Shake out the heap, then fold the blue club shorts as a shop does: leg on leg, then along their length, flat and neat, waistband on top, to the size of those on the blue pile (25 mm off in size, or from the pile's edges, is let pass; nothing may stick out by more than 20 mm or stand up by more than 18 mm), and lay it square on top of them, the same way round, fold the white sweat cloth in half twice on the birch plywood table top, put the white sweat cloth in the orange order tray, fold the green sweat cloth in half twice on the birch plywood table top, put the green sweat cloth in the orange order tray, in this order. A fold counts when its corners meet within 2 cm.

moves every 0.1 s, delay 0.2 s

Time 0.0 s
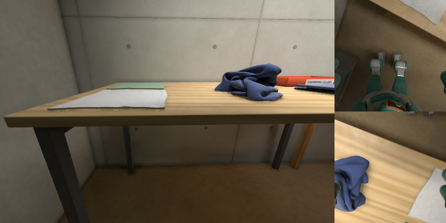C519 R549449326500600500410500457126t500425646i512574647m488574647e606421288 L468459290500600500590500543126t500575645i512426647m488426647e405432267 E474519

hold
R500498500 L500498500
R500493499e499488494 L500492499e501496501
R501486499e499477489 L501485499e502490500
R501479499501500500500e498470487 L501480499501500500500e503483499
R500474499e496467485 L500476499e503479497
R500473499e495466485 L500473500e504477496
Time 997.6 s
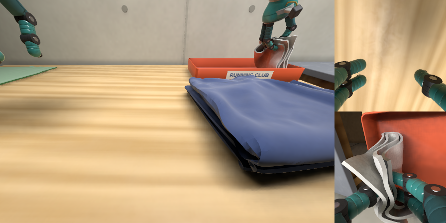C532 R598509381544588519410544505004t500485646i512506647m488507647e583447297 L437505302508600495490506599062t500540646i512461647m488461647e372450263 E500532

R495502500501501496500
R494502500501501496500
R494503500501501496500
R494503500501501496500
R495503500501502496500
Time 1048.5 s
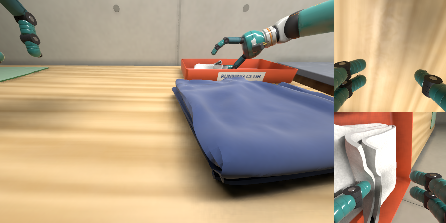C532 R550524381417549527451413505050t500466646i512533647m488533647e594482291 L439507303508600494490506599062t500540646i512461647m488461647e373453264 E500532

R499500501500500498500
R500500500
hold
hold
hold
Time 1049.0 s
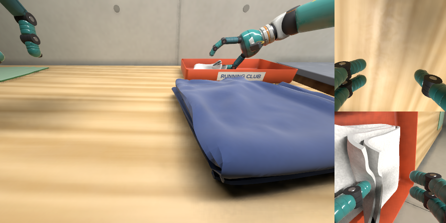C532 R550525381419552527447415505049t500466646i512533647m488533647e594481292 L439507303508600494490506599062t500540646i512461647m488461647e373453264 E500532

hold
R502500500500500498500
R504500500499500497500
R504500501499500496500
R504501501
R502500500500500498500
R501500500
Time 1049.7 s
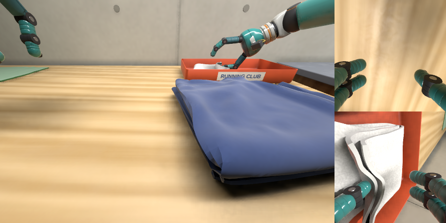C532 R551523384421556526443418506050t500466646i512533647m488533647e594478295 L439505305508600494490506599062t500540646i512461647m488461647e373451266 E500532

hold
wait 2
Rt500501500i500499500m500499500
R500501500500500498500t500509500i500491500m500490500
R499502500499500494500t500504499i500497499m500497499
R499502500499500491500t500514496i500489497m500489497
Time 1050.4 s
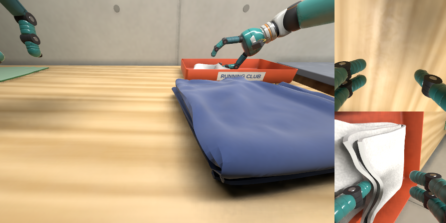C532 R552525381423558526441419506045t500468646i512531647m488531647e594479292 L439507303508600494490506599062t500540646i512461647m488461647e373453264 E500532

R499502500499500489500t500505500i500495500m500495500
R499504500499501487500i500497501
R499503500499501487500t500498501i500501501m500501501
R499504500499500487500t500512497i500491498m500491498
R498503500499500488500t500501500i500498500m500499500
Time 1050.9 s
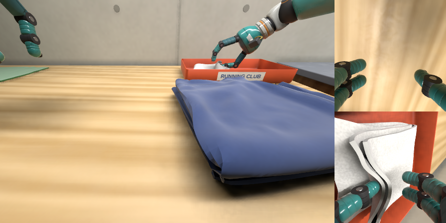C532 R551527381435572526428431508030t500477645i512523646m488523646e595474292 L439507303508600494490506599062t500540646i512461647m488461647e373453264 E500532

R498503500499500490500t500505499i500495499m500495499
R499502500499500493500t500494502i500503501m500503501
R499501499499500496500
Rt500496501
hold
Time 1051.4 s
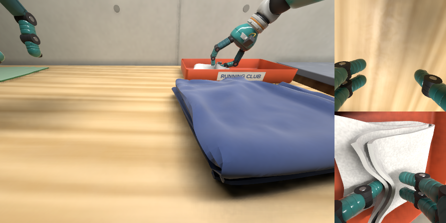C532 R551529381449582524417445509023t500480645i512520646m488520646e593470294 L439507303508600494490506599062t500540646i512461647m488461647e373453264 E500532

hold
hold
R501501500t500505500i500496500m500495500
R502502500
R502502500i500496500
R502501500t500505500i500496500m500495500
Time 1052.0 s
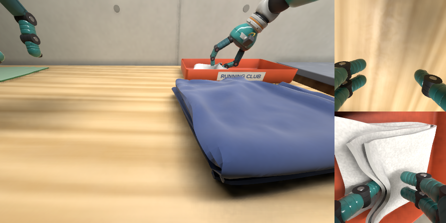C532 R552529381449583524416446509020t500481645i512519646m488518646e593470294 L439507303508600494490506599062t500540646i512461647m488461647e373453264 E500532

R502501499i500496500m500495500
R502501499t500505500i500496500m500495500
R502501500t500505500i500496500m500495500
Rt500505500i500496500m500495500
Rt500505500i500496500m500495500
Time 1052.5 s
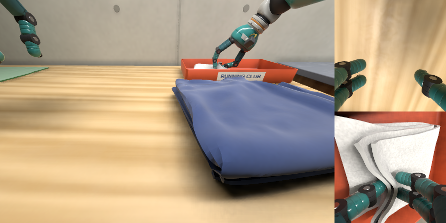C532 R553529381449583524416446509009t500487645i512514646m488512647e594470294 L439507303508600494490506599062t500540646i512461647m488461647e373453264 E500532

Rt500505500i500496500m500495500
Rt500506500i500495500m500494500
Rt500507499i500495500m500493499
Rt500502499i500494500m500492499
Ri500493499m500496498
Ri500492499
Ri500491498
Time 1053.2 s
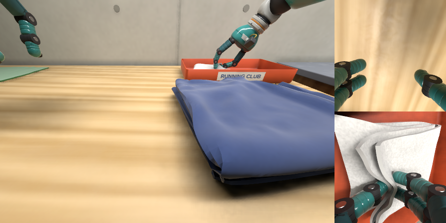C532 R553530381449583524416446509003t500488647i512509648m488507648e594470294 L439507303508600494490506599062t500540646i512461647m488461647e373453264 E500532

Rt500507497i500495498m500494498
Rt500512495i500492496m500490496
Rt500518492i500488494m500486494
R500498500500500502500t500527486i500481490m500479490
R501496500500500504500t500534479i500475485m500473485
R503494499500501506500i500474485
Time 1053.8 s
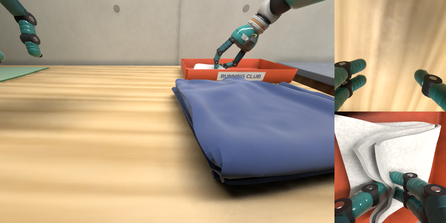C532 R552529381448582524417445509001t500488647i512507648m488506647e594470294 L439507303508600494490506599062t500540646i512461647m488461647e373453264 E500532

R504493498501502507500
R504494498501503508500t500533479
R505496498500502508500
R506496498500502508500
R507497497501503507500
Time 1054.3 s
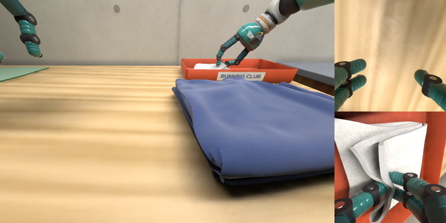C532 R554524383439575526425435511000t500489646i512507648m488506647e599470294 L439505305508600495490506599062t500540646i512461647m488461647e373451266 E500532

R507497496501503507500
R508498495501502506500
R507499496501502505500e510500493
R506500497500502504500
R503500498
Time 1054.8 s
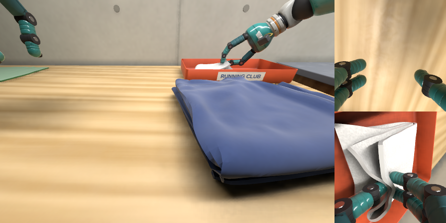C532 R558523381432567530434426513000t500489646i512507648m488506647e605472290 L439505305508600495490506599062t500540646i512461647m488461647e373451266 E500532

R501501499500500501500
hold
hold
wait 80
R501501499500500502500
R501503499500500504500
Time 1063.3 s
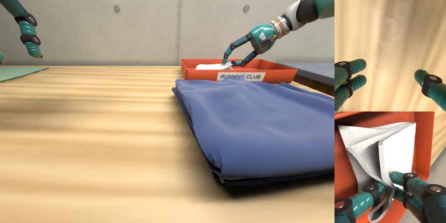C532 R558523380431565531435425514000t500489646i512507648m488506647e605472289 L439505305508600494490506599062t500540646i512461647m488461647e373451266 E500532

R502506499500500505500
R501506500500500506500
R502506500500501505500
R501506500501501504500
R502505500501500504500
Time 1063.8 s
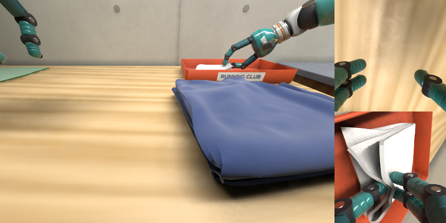C532 R559525381425559530442420513000t500490646i512507648m488506648e606476289 L440505305508600495489506599062t500540646i512461647m488461647e374450265 E500532

R501506499500500503500
R500505500500500502500
R499503500
R500502500
hold
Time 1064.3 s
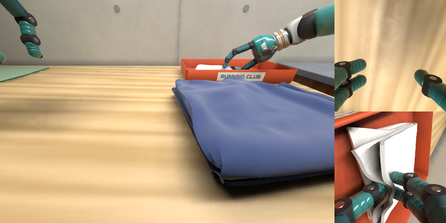C532 R559527380422555531446417513000t500490646i512507648m488507648e605479289 L440505305508600495489506599062t500540646i512461647m488461647e374450265 E500532

hold
R500500500
hold
R499498500
R498496500500501499500
R498494500500501498500
R498494499500501497500
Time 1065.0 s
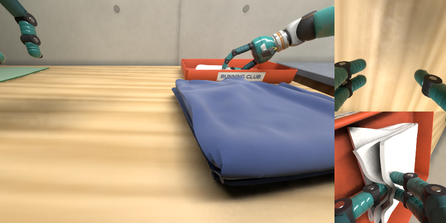C532 R559527380423555532446417513000t500490646i512507648m488507648e605479288 L439505305508600494490506599062t500540646i512461647m488461647e373451266 E500532

R498494499500501497500
R498494500499501498500
R497494500499501498500
R497494499500501497500
R498495498500501497500
